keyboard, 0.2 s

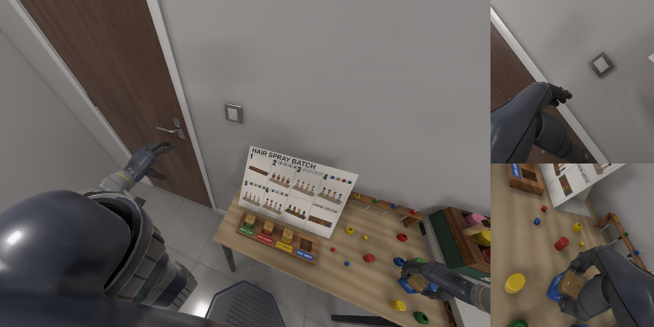R 560 665 69, 0 100 0, -43 0 90, 37, tips 15 21 124, 24 73 125, 6 73 125, -9 40 59, -21 40 54. L -287 439 404, 27 71 66, -27 71 -65, 96, tips 15 12 123, 21 -106 124, 4 -106 125, -13 -107 122, -28 -104 102. Base. Camera 732, 0 74 67, 100 0 0

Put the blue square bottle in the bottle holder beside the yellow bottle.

R> a27 r18 w10 k1 e4 x15 ring 0 1 -1 little 0 1 -1
